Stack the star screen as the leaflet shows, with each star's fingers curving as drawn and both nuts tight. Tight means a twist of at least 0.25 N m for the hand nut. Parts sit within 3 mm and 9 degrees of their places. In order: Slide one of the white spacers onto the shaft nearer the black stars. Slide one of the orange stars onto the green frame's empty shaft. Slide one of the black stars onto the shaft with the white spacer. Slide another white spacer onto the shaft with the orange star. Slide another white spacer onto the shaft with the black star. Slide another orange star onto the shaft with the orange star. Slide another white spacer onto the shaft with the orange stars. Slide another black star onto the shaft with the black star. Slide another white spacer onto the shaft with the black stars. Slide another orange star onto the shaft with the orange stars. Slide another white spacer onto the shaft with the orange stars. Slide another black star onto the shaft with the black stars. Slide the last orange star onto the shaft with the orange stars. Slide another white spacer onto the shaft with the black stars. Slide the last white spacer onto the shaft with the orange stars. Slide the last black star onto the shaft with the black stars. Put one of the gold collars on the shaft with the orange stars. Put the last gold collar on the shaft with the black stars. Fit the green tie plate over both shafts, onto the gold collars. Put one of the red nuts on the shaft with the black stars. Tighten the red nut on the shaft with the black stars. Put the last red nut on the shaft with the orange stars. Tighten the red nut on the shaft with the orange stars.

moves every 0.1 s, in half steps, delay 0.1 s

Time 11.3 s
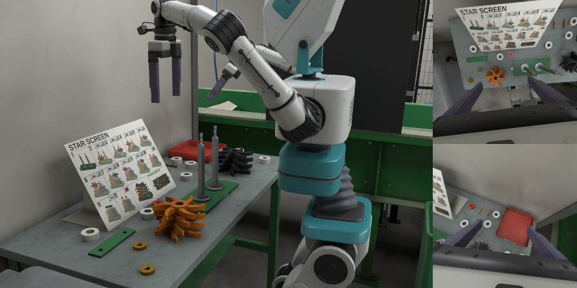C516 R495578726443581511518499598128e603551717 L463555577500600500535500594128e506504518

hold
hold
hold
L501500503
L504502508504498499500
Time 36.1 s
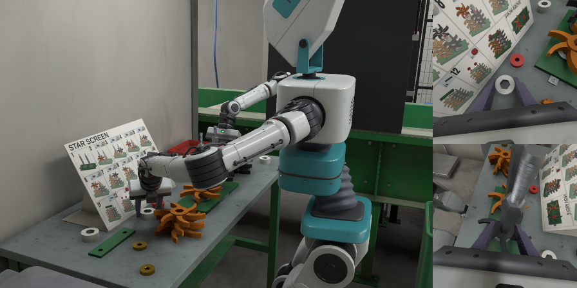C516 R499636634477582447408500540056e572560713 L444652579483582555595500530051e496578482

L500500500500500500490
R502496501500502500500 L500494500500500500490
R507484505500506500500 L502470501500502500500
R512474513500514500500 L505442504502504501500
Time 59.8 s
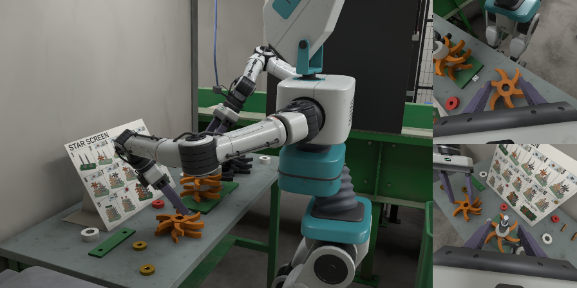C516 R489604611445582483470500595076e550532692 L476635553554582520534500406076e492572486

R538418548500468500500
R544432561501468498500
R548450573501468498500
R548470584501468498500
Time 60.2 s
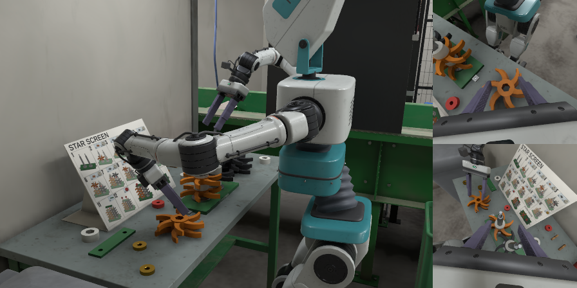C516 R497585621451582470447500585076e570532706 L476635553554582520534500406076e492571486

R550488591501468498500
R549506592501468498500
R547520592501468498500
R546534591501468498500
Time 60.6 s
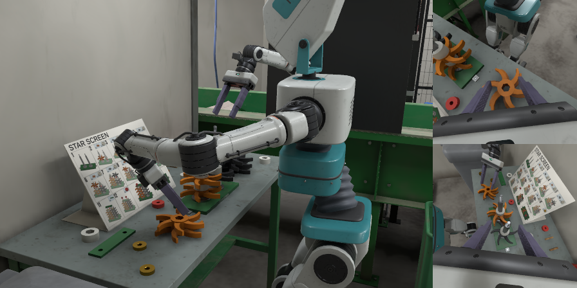C516 R508581640460581458428500569076e591545716 L476635553554582520534500406076e492571486

R541546592501468498500
R536554590503468499500
R531560584503468499500
R526568580503468499500e518514498
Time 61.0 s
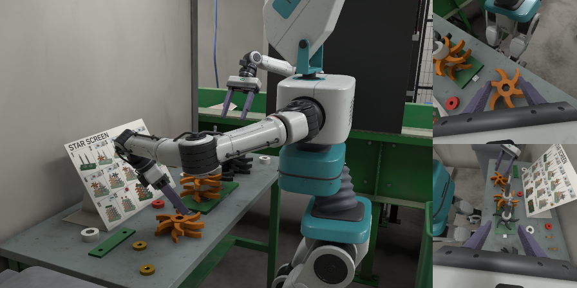C516 R517590660471581449413499549076e605555717 L476635553554582520534500406076e492571486

R521574578503468499500e504508499
R514576571503468499500
R510582565503468499500
R503588561503468499500
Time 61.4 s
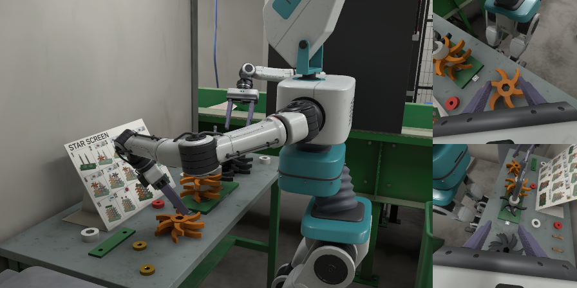C516 R522606677485582444403500526076e607558717 L476635553554582519534500406076e492572486

R498588557502470501500
R494578545502474501500
R493562531502478501500
R495536515502488501500
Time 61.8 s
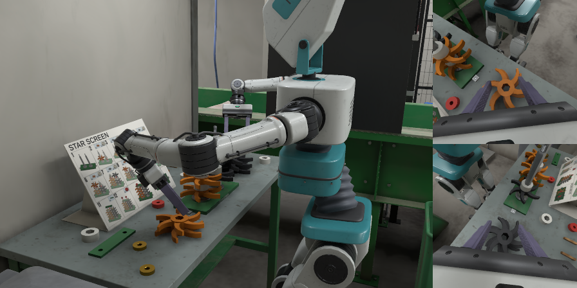C516 R522624689498581442400500503076e597561718 L476635553554582519534500406076e492572486

hold
R499500502
hold
R497502501
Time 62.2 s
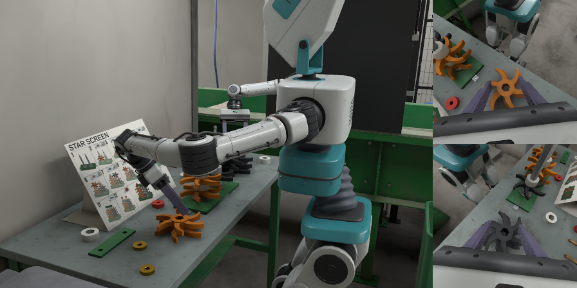C516 R521629691501582442400500497076e594562718 L476635553554582520534500406076e492572486

R497514503
R494526504
R495534502e487502500
R497534501
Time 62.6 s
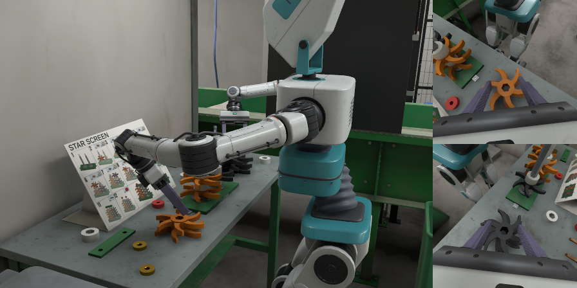C516 R520632692501582442400500498076e593563718 L476635553554582519534500406076e492572486

R500526500502500501500
R500516500
R500506500
hold
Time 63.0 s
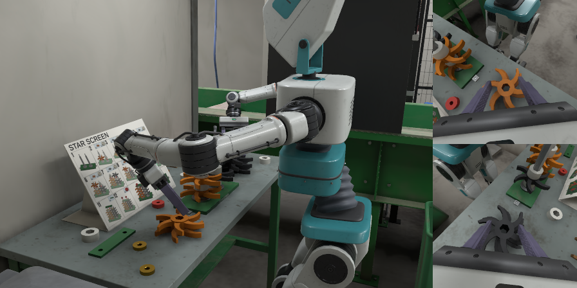C516 R520638692501582443400500498076e591564717 L476635553554582519534500406076e492571486

hold
hold
R500500500500500500460
R500500500500500500460
R500500500500500500460
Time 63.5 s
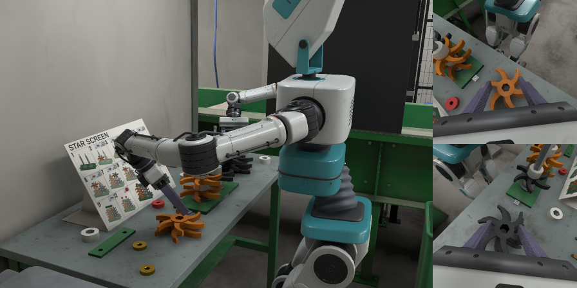C516 R520638692501582443400500498076e591564717 L476635553554582519534500406076e492571486

R500500500500500500460
R500500500500500500460
R500500500500500500490
R499484497500500500490
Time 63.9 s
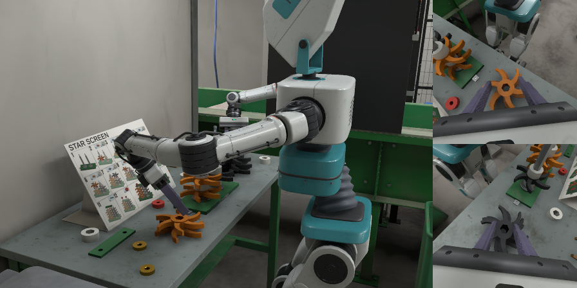C516 R520638692501582443400500498049e591564717 L476635553554582519534500406076e492571486

R498458495500502500490
R494430487500506500490
R491410473498512499500
R486402463498514499500
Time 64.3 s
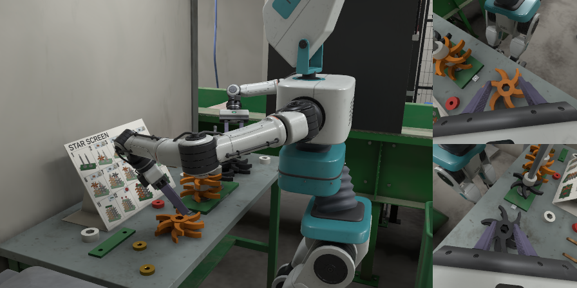C516 R519626690499582443400500501049e593562718 L476635553554582519534500406076e492571486

R485404458500514500500e509472499
R483408453500514500500e503472499
R481412448498514499500e494474498
R479414441498514499500
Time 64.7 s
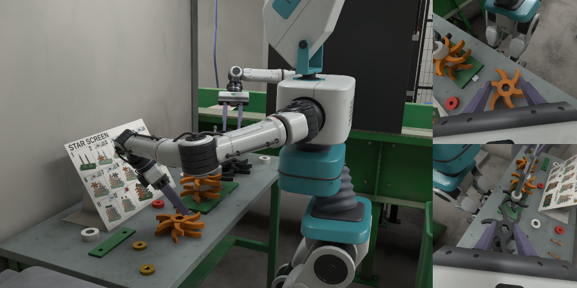C516 R516605680493583444401500513049e596556718 L476635553554582519534500406076e492572486

R478416439498514499500
R475422434498514499500
R472428430497514501500
R472434426499514502500
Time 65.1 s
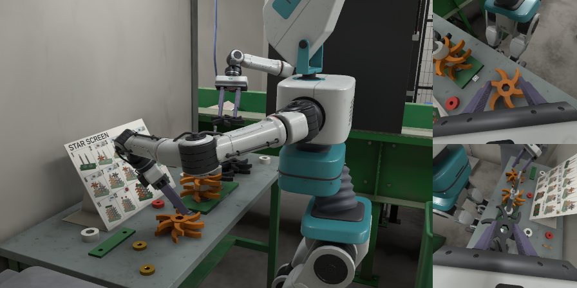C516 R511588666487582445403500524049e592551717 L476635553554582519534500406076e492572486

R472442420500514500500e466460488
R468460412500514500500
R466482407497514501500
R469504414497512501490
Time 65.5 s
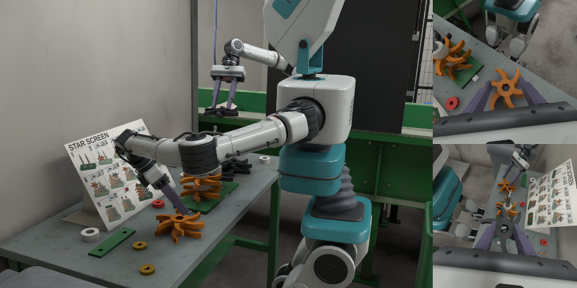C516 R504577647481583447406500534048e584543714 L476635553554582519534500406076e492572486

R475524434499510502490
R483526458499508502490
R494514483498504499490
hold
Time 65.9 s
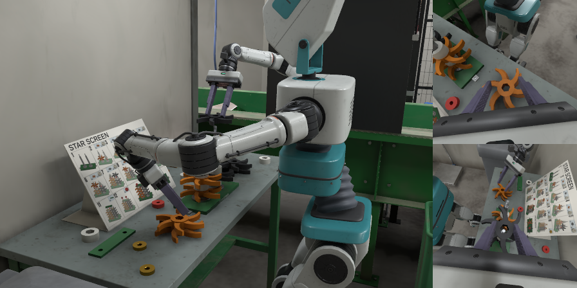C516 R499581634477582448409500541049e576541711 L476635553554582519534500406076e492572486

hold
hold
hold
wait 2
R500520500e506500502
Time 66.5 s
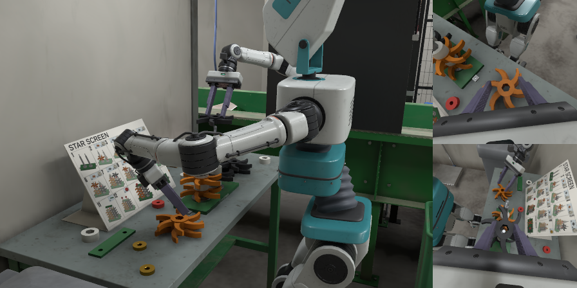C516 R499581634477582448409500541049e575541711 L476635553554582519534500406076e492572486

R499540502
R499550502499500502500
R499552502
R500542500
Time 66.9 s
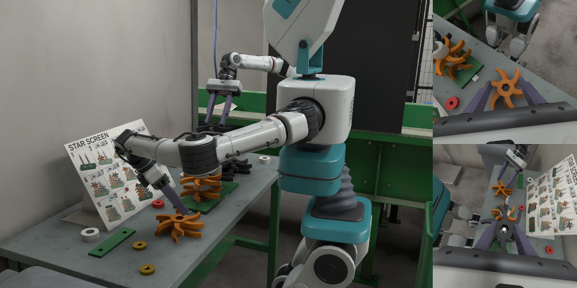C516 R499590634477582448409500541049e576543712 L476635553554582519534500406076e492572486

R500528500500500500490
R500526500500500500490
R500530500500500500490
R500548500500500500490
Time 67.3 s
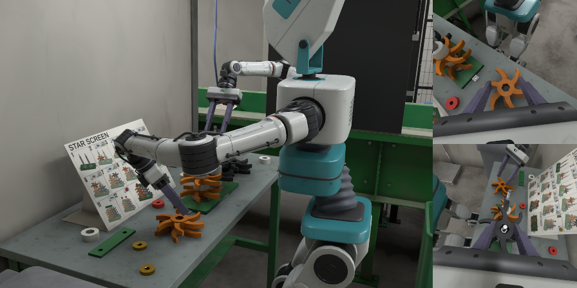C516 R499597634477582448409500541053e576547713 L476635553554582520534500406076e492572486

R500562500500500500490e497514501
R502570501
R500568500
R499570502
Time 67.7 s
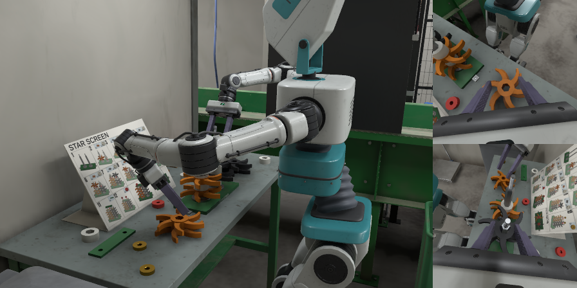C516 R499611634477582447409500540055e576550713 L476635553554582520534500406076e492572486

R499564502
R502544501
R502524501
R500508500
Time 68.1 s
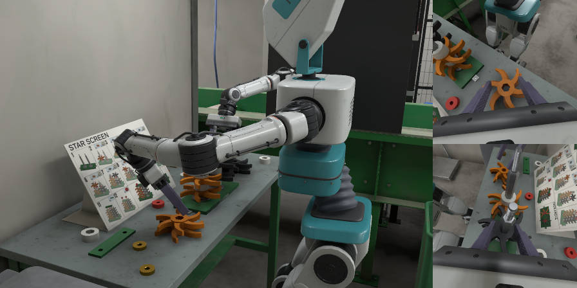C516 R499623634477582447409500540055e575556714 L476635553554582519534500406076e492572486

hold
hold
R500500500500500500519
hold
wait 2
